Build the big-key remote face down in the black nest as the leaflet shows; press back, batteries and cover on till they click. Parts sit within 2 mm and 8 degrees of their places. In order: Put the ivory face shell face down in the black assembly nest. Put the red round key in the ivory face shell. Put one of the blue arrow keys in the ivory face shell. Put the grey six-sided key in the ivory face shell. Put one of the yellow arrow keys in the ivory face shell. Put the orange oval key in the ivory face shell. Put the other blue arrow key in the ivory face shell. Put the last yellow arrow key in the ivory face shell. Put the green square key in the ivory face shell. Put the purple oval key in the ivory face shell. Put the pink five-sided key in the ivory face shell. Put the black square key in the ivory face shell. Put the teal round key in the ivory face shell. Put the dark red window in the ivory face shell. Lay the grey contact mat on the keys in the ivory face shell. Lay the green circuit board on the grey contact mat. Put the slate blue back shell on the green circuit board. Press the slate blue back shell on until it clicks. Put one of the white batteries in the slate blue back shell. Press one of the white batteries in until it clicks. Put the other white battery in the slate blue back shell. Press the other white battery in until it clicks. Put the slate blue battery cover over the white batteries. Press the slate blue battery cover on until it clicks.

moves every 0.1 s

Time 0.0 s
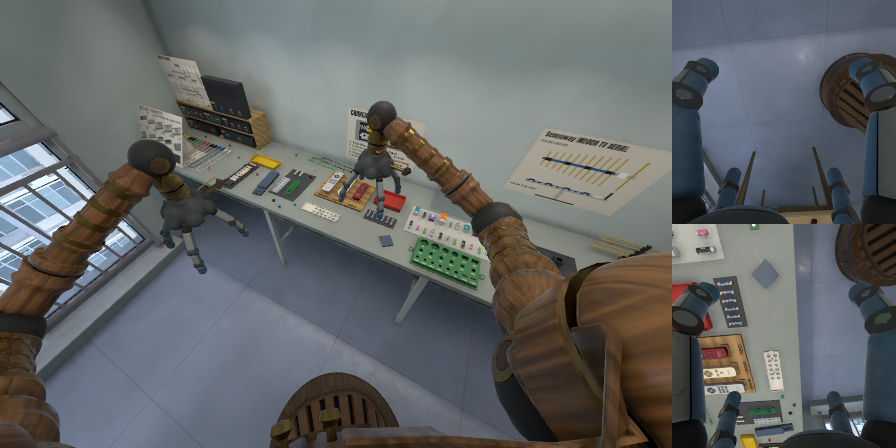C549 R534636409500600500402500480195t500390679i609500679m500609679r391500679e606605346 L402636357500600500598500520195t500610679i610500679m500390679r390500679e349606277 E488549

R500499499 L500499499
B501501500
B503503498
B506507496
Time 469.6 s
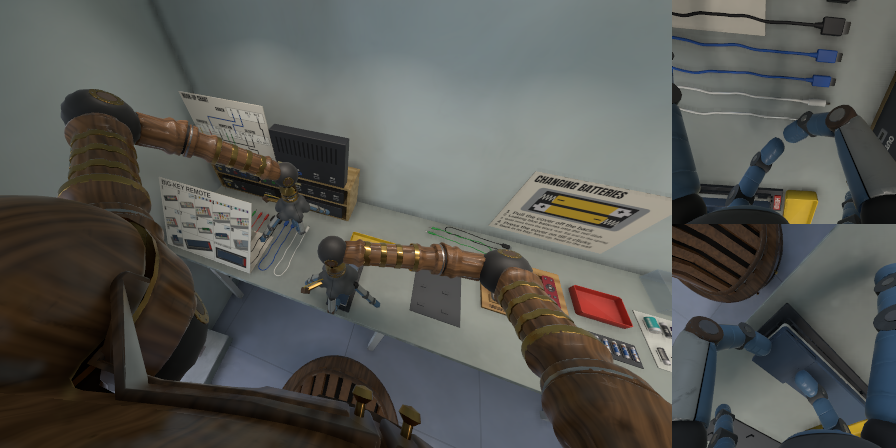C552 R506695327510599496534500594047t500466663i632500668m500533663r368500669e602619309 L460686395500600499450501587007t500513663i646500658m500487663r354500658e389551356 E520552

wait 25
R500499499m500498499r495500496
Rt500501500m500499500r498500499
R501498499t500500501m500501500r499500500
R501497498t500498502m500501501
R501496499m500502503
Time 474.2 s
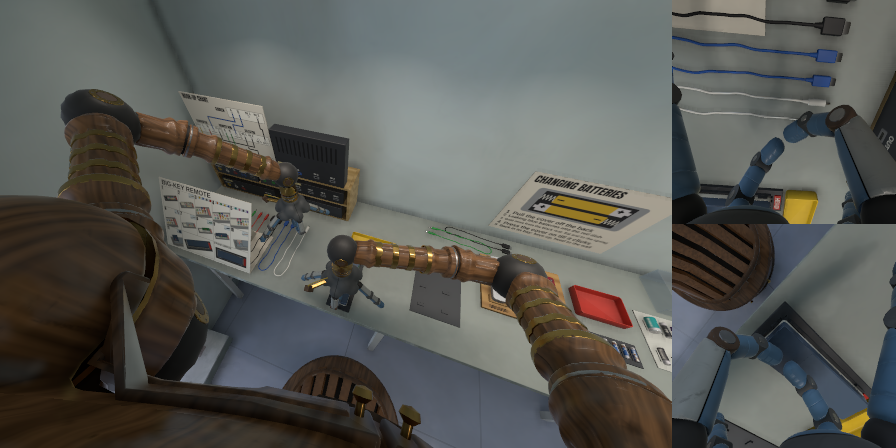C552 R506692327501600499534501594007t500485663i644500659m500512662r356500659e608619306 L460686395500600499450501587007t500513663i646500658m500487663r354500658e389551356 E520552

R500500499t500503500i502500498m500500501r498500498
R500502499t500502499i499500500m500498499r500500499
R501504499t500500501i503500497m500501501r498500498
R501505498t500501501
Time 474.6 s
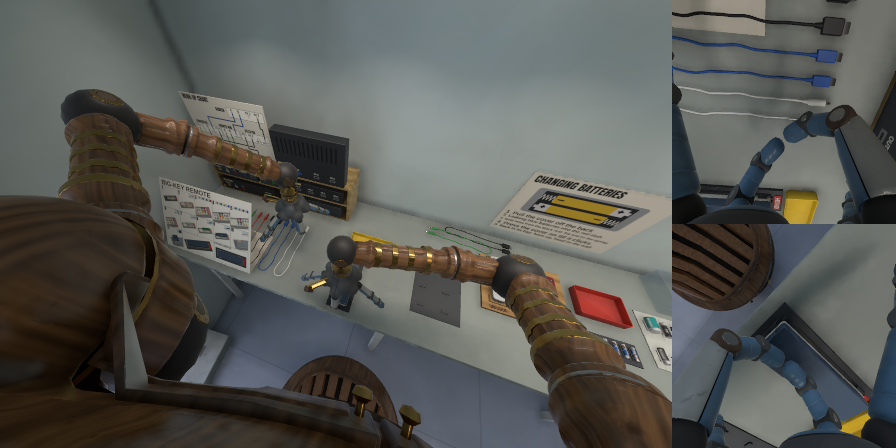C552 R506693327501600499534500594004t500487662i644500659m500511662r355500658e608619306 L460686395500600499450501587007t500513663i646500658m500487663r354500658e389551356 E520552

R500505498t500501501
R500504499
R500503499
R501502499
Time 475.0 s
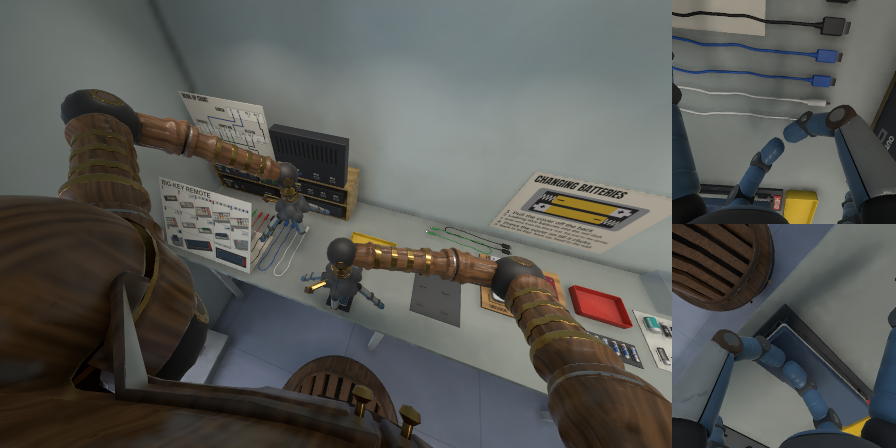C552 R506695327501600499534501594005t500488663i646500657m500512662r354500657e608620305 L460686395500600499450501587007t500513663i646500658m500487663r354500658e389551356 E520552

R501502499
R501502499
R501503499
R501503499
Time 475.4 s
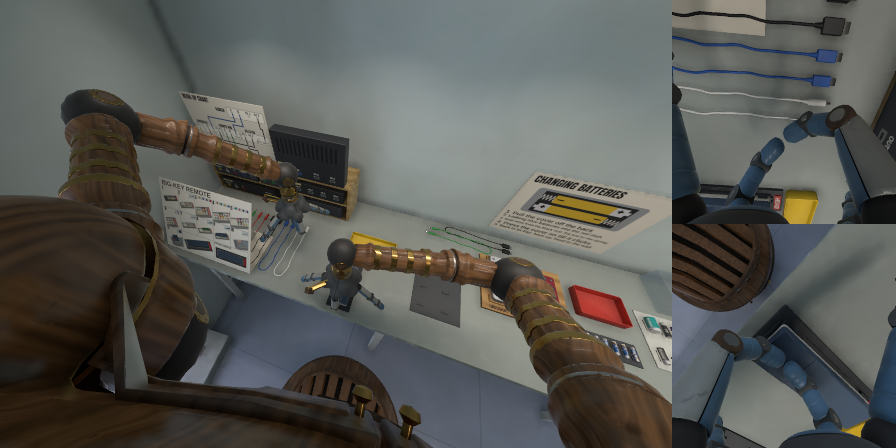C551 R506696327501600499534501594004t500488662i646500657m500512662r354500657e608621305 L460686395500600499450501587007t500513663i646500658m500487663r354500658e389551356 E520552

R501504499
Rt500499501m500501501
R501504499m500501502
R501505499
Rt500499502
hold
Rt500501500i496500504m500499500r504500503
Ri494500505r507500506
Ri492500506r508500506
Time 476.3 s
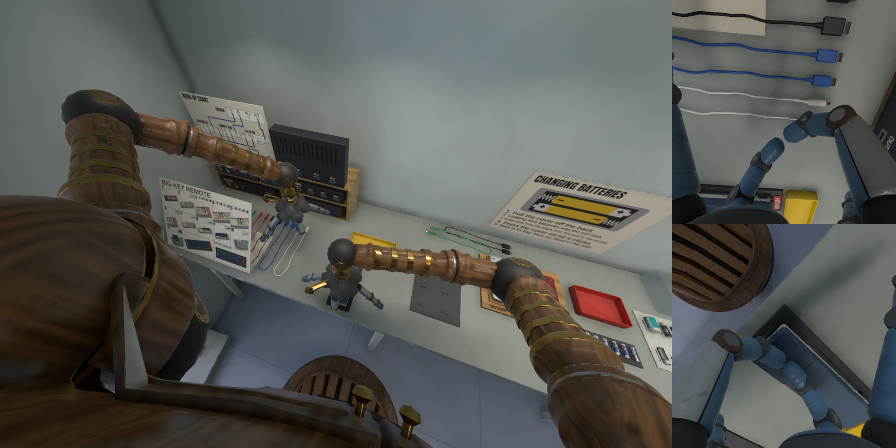C551 R506696327500600499535500594002t500489661i644500659m500511661r357500660e608621305 L460687395500600499450501587007t500513663i646500658m500487663r354500658e389551356 E520552

Ri492500506r507500505
Ri493500505r507500505
hold
Ri495500504r504500503
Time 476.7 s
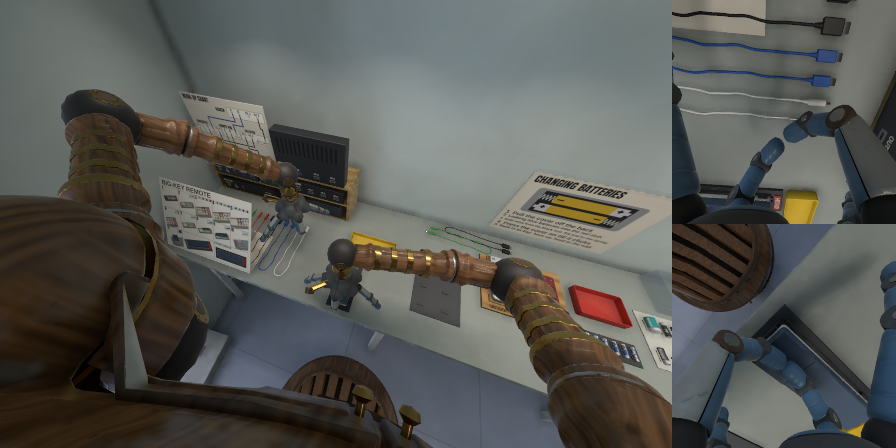C551 R506696327500600499535500594001t500490660i635500666m500510660r365500666e608621305 L460686395500600499450501587007t500513663i646500658m500487663r354500658e389551356 E520552

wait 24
R501505498
hold
R501506499
R501507499
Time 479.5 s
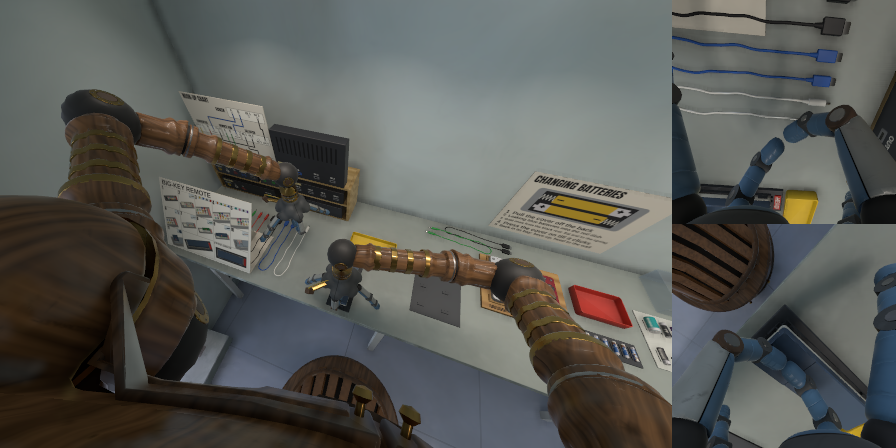C551 R506697327500600499534500594000t500490659i632500669m500509659r367500668e608621305 L460686395500600499450501587007t500513663i646500658m500487663r354500658e389551356 E520552

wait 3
R501506499
R501504499
R501502499
R501500499
R501497499
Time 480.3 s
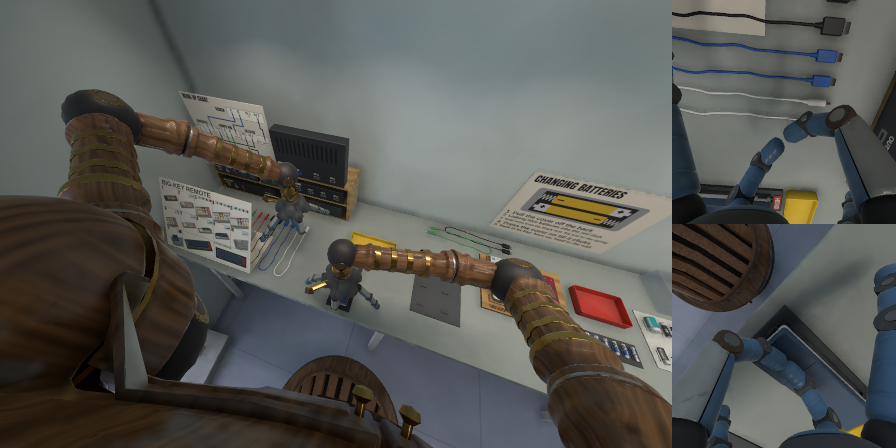C551 R506696327500600499534501594000t500490660i632500669m500509660r367500668e608621305 L460686395500600499450501587007t500513663i646500658m500487663r354500658e389551356 E520552

R501494499r501500501
R500490499e501494504
R500487498t500498501i504500497m500502501r497500498e501493504
R500487498t500497501i510500493m500503501r491500493e501494503
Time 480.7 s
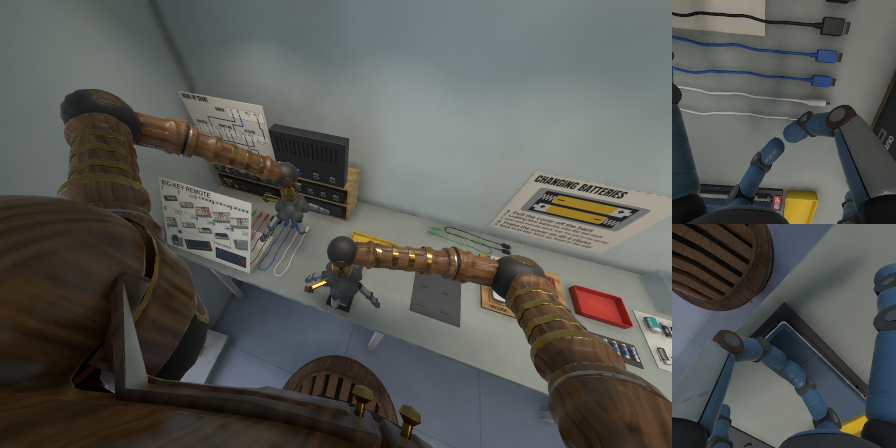C552 R506693327501600499534500594002t500489661i632500668m500510661r368500668e608620306 L460686395500600499450501587007t500513663i646500658m500487663r354500658e389551356 E520552

R501488499t500491501i513500490m500510501r487500490e501495503
R501489499t500497501i511500491m500504501r489500491e501495503
R501491499t500493501m500508501e501496503
R500493499t500490500m500510501
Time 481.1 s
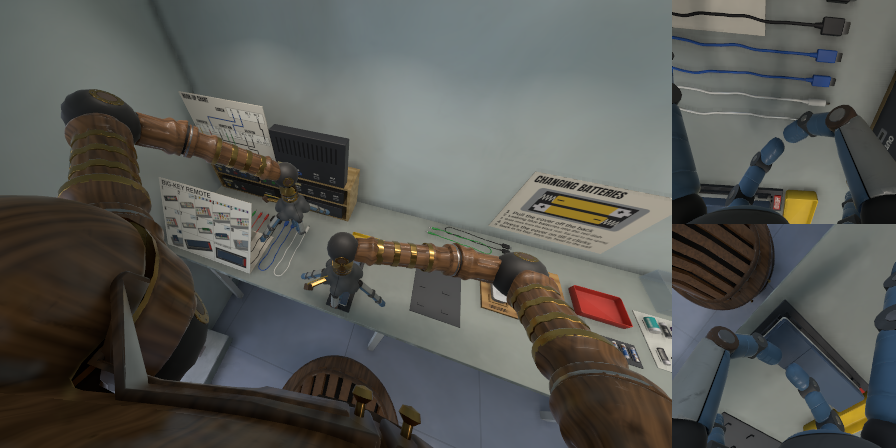C552 R507688327500600499534500594014t500483663i643500660m500517662r355500658e608617307 L460686395500600499450501587007t500513663i646500658m500487663r354500658e389551356 E520552

R500496499t500485500m500515500
Rt500487500m500514500
hold
hold
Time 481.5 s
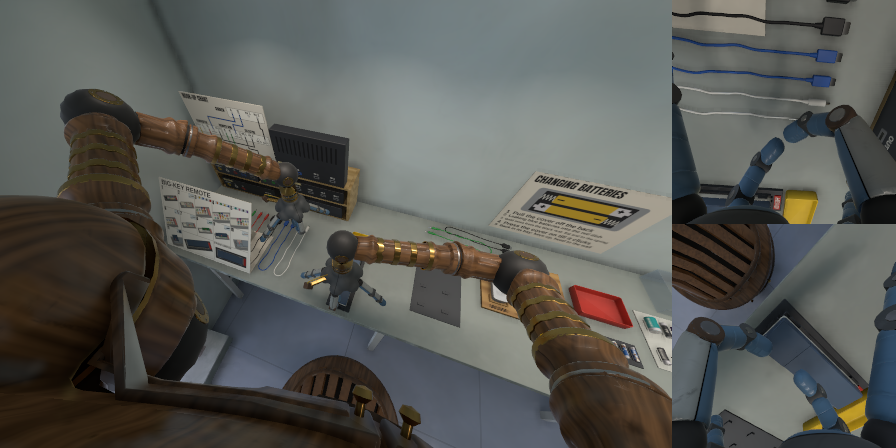C552 R506687327501600499534500594045t500467663i643500660m500532662r354500657e608617307 L460686395500600499450501587007t500513663i646500658m500487663r354500658e389551356 E520552

R502492498t500498502m500504503 L502497498t500503500m500497500
R504484497t500497503m500503504 L503494497
R507477496t500492510m500508511 L505491496t500508500m500492500
R510473496t500496506m500502502 L506490495t500502500m500498500
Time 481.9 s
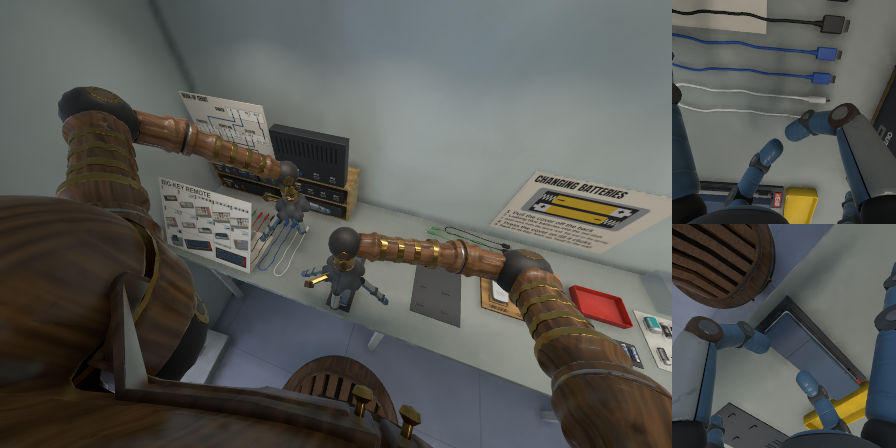C552 R508681326501600499534500594054t500463667i643500660m500537668r354500657e610615307 L461684394500600499450501587014t500517663i646500658m500483663r354500658e389549356 E520552

R513473494t500495507m500505507e513487500 L506488495t500506500m500494500
R517475493500500500500t500500499m499500500e516487499 L506488495t500502500m500497500
R520477492t500495506m500506509e519489495 L507488495t500508500m500492500
R523478490t500499500m500500501e521488494 L508488495t500502500m500498500
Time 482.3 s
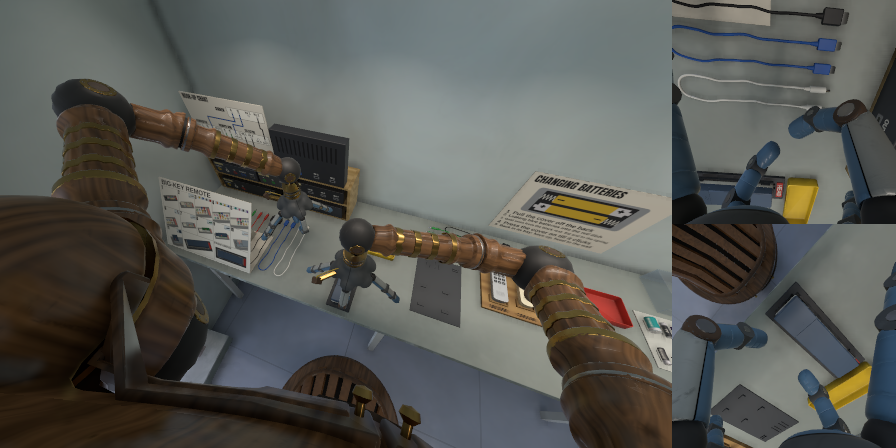C552 R515670324500600500534500594063t500459673i643500660m500541673r354500657e617610306 L464680393500600499450501587025t500522663i646500658m500478663r354500658e389546356 E520552

R527479489t500495506m500505506e527473496 L507486495t500507500m500493500
R530482488t500499501m500501500e530470494 L507487494t500502500m500497500
R533484486t500494504m500507503e532479486 L507487495t500508500m500492500
R535487485t500498502m500502502e533489479 L507488495t500502500m500498500
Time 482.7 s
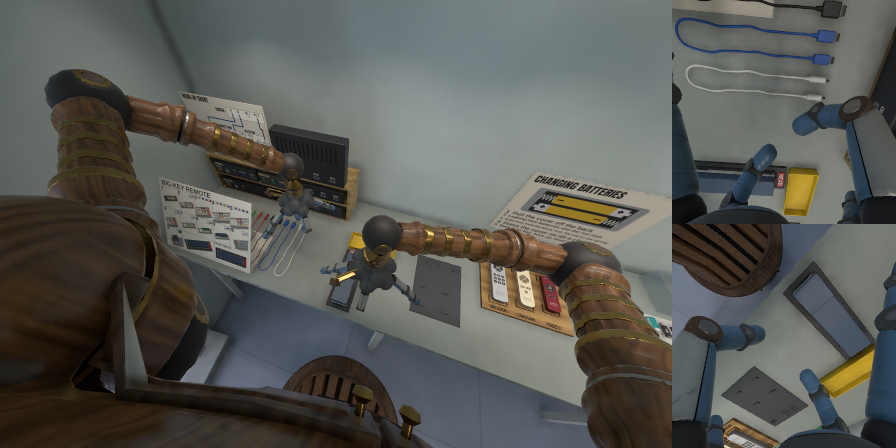C552 R528662318500600500534500594071t500455677i643500660m500545677r354500657e630600302 L467674391500600499450500587036t500528663i646500658m500472663r354500658e390542356 E520552

R535490486t500493502m500507502e531492476 L507489495t500506501m500493501
R532493488t500500501m500500501e528493476 L506490495t500502501m500498500
R525496491t500495500m500505500 L504492497t500506504m500492506
R517498493t500491500m500509500 L502495498t500510511m500490512
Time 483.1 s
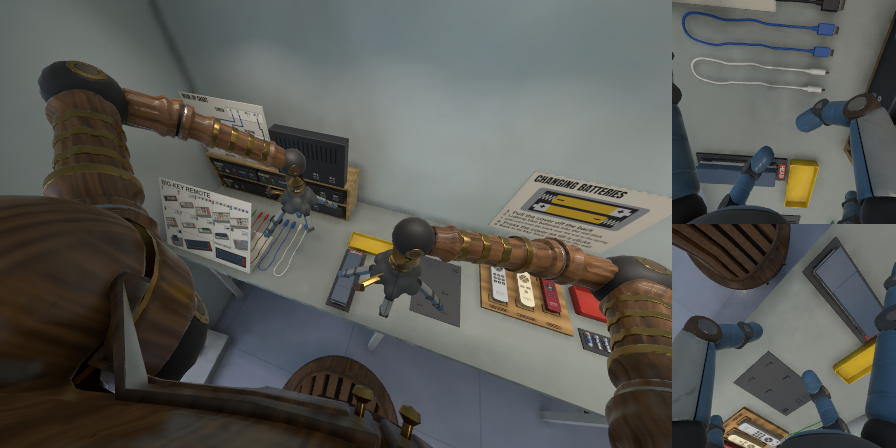C551 R541659314500600500534500594079t500451679i643500660m500549679r354500657e642597292 L469670390500600499450500587046t500533664i646500658m500467664r354500658e390540356 E520552

R509499496t500485500m500515500 L501497498t500514514m500484515
Rt500483500m500518500 Lt500517510m500482510
Rt500482500m500519500 Lt500517505m500482505
Rt500482500m500519500 Lt500517501m500482501
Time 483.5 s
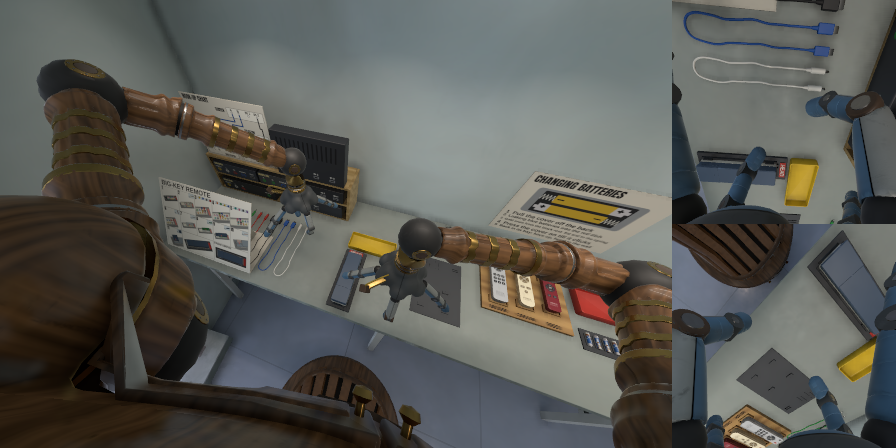C551 R543659313500600499534500594117t500431679i643500660m500568679r354500657e644597290 L469670390500600499450501587085t500552678i646500658m500447678r354500658e391539356 E520552

Rt500482500i503500497m500519500 Lt500518500m500481500
Rt500482500m500519500 Lt500518500m500481500
Rt500483499m500519499 Lt500520500m500481500
Rt500484499i504500496m500518499 L501499499t500519500m500481500
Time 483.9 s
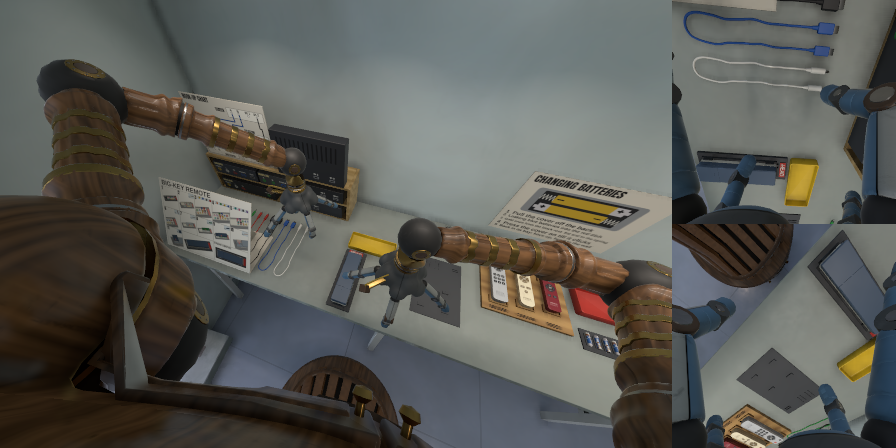C551 R543659313500600499534500594162t500409679i643500660m500591679r354500657e644597290 L469670390500600499450501587130t500575679i646500658m500425679r354500658e391539356 E520552

Rt500484500i504500496m500518500 Lt500519500m500481500
Rt500487500m500513500 Lt500517500m500481500
L501499498t500518500m500481500
Rt500496500 Lt500515501m500483500
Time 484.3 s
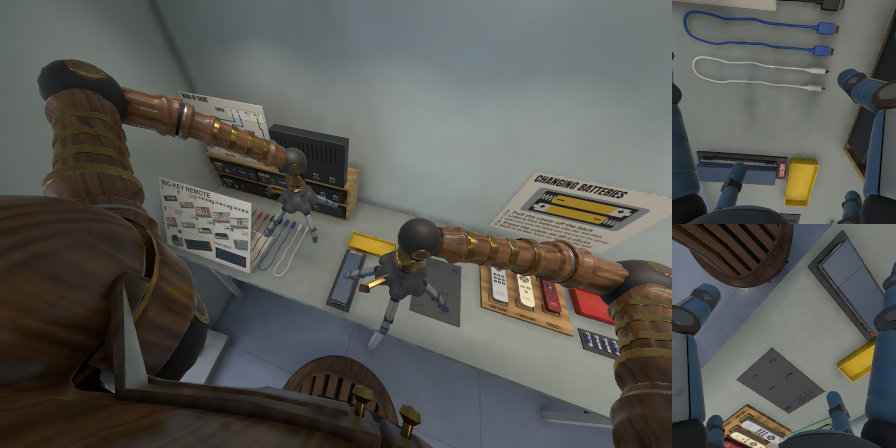C551 R543659313500600499534500594195t500391679i643500660m500609679r354500657e644597290 L469670390500600499450501587177t500598679i646500658m500401679r354500658e391539356 E520552

Rt500499500 Lt500509501
Lt500506500
Lt500504499
Lt500502500
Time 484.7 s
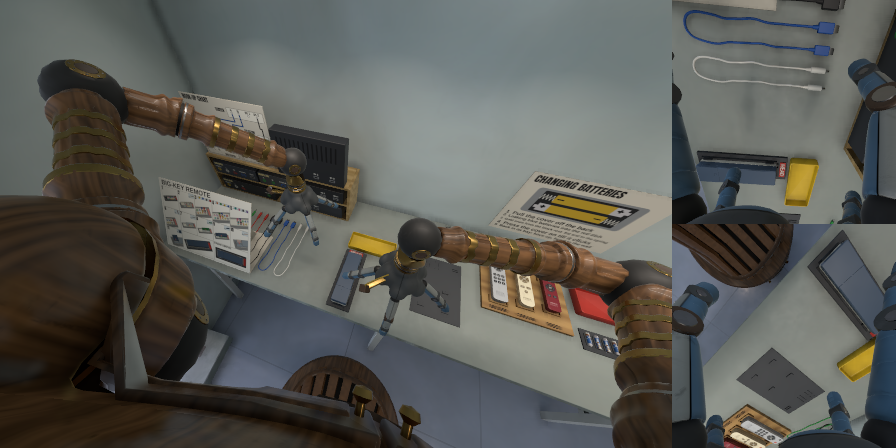C551 R543659313500600499534500594195t500390679i643500660m500610679r354500657e644597290 L469670390500600499450501587195t500610679i646500658m500390679r354500658e391539356 E520552

hold
Lt500499500
hold
hold
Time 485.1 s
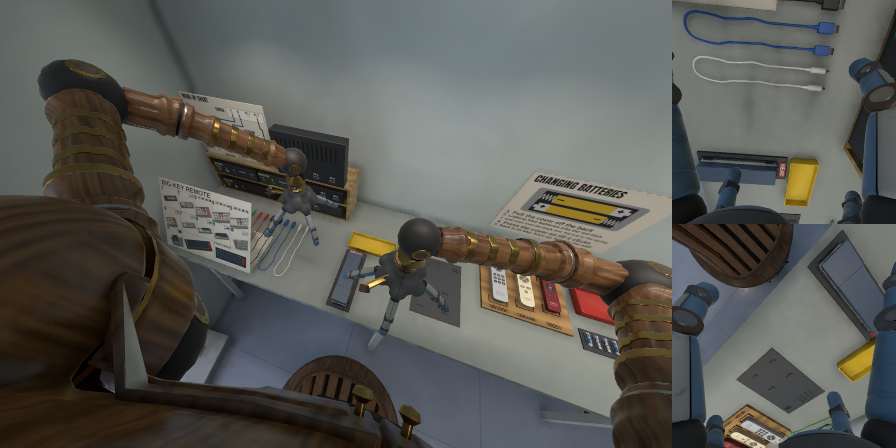C551 R543659313500600499534500594195t500390679i643500660m500610679r354500657e644597290 L469670390500600499450501587195t500610679i646500658m500390679r354500658e391539356 E520552

hold
hold
hold
hold
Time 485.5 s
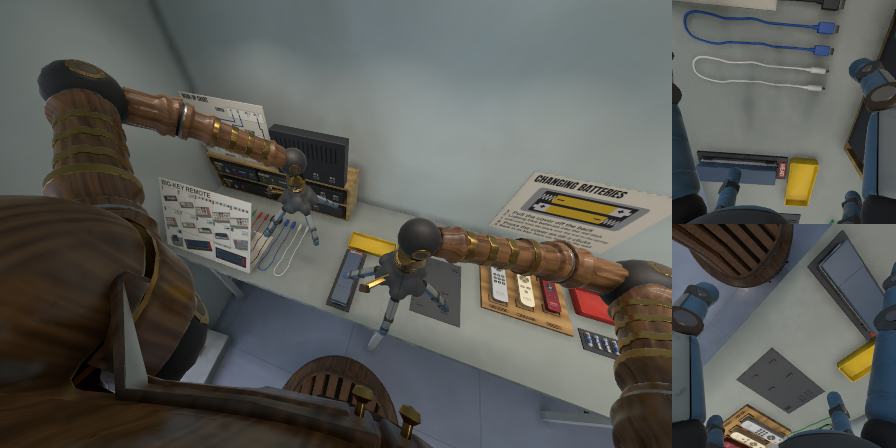C551 R543659313500600499534500594195t500390679i643500660m500610679r354500657e644597290 L469670390500600499450501587195t500610679i646500658m500390679r354500658e391539356 E520552

done
